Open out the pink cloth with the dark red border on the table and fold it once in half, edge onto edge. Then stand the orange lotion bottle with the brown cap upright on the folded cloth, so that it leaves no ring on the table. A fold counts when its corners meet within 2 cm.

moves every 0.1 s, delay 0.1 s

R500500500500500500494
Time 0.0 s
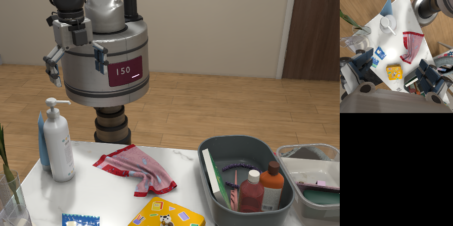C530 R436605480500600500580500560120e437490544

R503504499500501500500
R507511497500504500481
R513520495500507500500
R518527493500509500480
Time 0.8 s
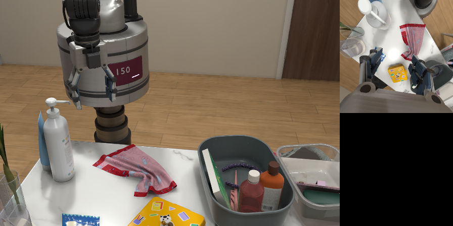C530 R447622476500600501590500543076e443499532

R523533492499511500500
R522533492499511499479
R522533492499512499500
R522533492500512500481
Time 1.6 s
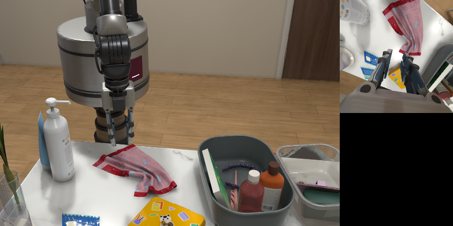C530 R464647470499600501599500514027e453516518

R518534494499512500500
R516535494500512500488
R514539494500509500500
R512542495
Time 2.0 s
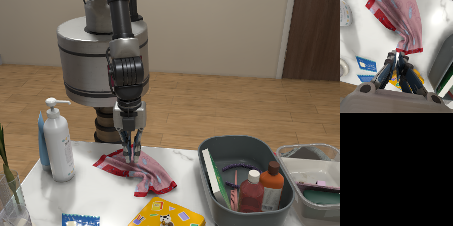C530 R471661467500600501600500498009e459528513

R509545497499502500500
R506545498
R503538499
R501527500
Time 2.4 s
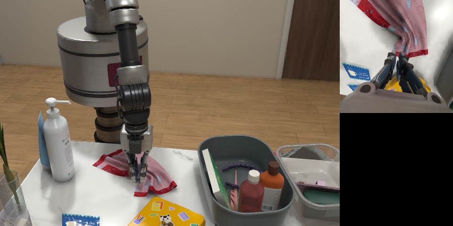C530 R474679466499600500600501495009e462543508

R500515500
hold
R500501500
hold
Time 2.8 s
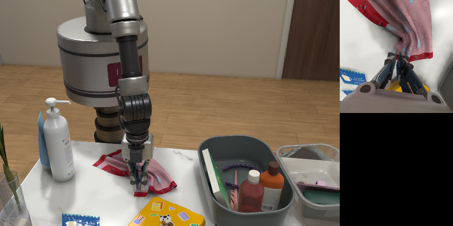C530 R474684466500600500600500495009e463550507

hold
R500500500
R500502500
R500504500
R500506500
R500506500
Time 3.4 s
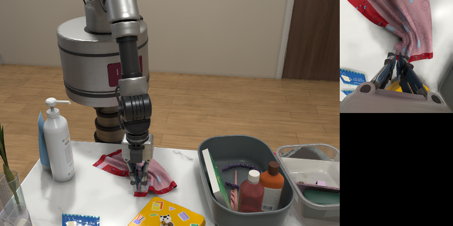C530 R474685466500600500600500495009e463551507

R499506500
R500505500
R500505500
R500506500
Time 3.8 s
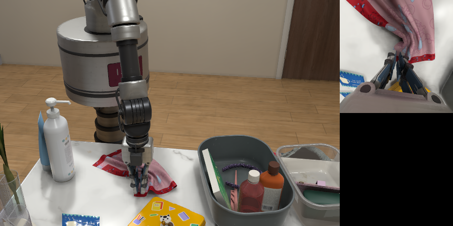C530 R474688466500600500600500495009e463553507

R500506500
R500506500
R500505500
R500505500
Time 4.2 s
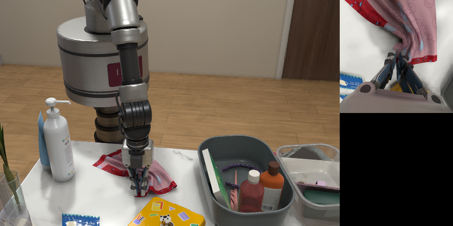C530 R474690466500600500600500495009e463555506

R500505500
R500506500
R500500500
hold
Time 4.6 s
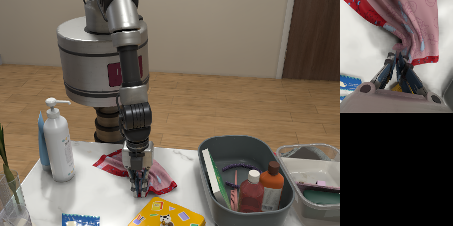C530 R474691466500600500600500495009e463556506

hold
hold
hold
hold
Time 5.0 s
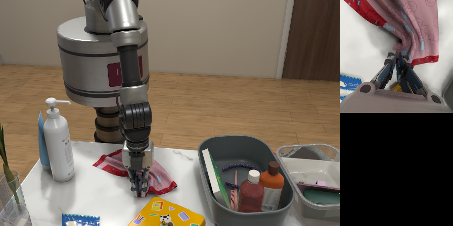C530 R474691466500600500600500495009e463556506

R495501498500498500500
R489502496500496500500
R481501492500494499500
R475501490500491500500
